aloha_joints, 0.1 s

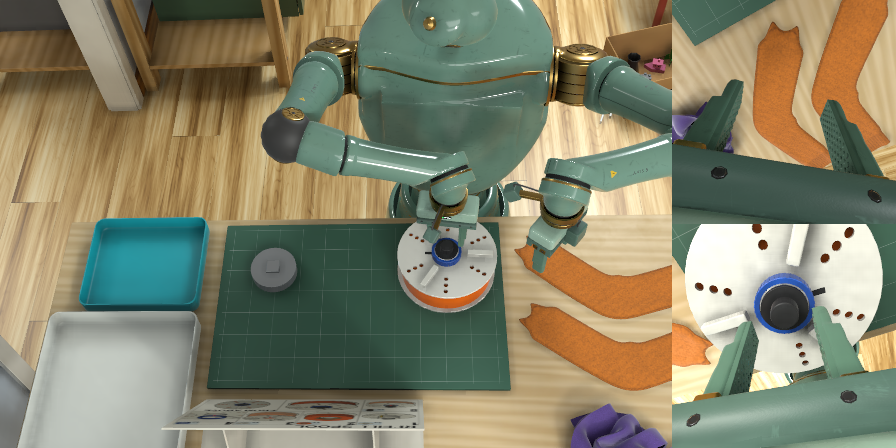R joints 128 10 -106 113 135 -84 124, 377 6 140, 0 0 -100, -7 -100 0, 46. L joints 128 43 -94 105 155 -122 -19, 466 190 256, 0 0 -100, -83 56 0, 64. Torso joints 254. Base. Camera 1274 23 1571, -53 -14 -83, -12 99 -9
[2.234, 0.743, -1.642, 1.833, 2.700, -2.127, -0.331, 0.58, 2.231, 0.181, -1.854, 1.971, 2.353, -1.464, 2.156, 0.41, 0.254, 0.000, 0.000, 0.000]

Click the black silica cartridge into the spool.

[2.234, 0.743, -1.642, 1.833, 2.699, -2.127, -0.331, 0.58, 2.236, 0.186, -1.852, 1.971, 2.361, -1.468, 2.153, 0.41, 0.254, 0.000, 0.000, 0.000]
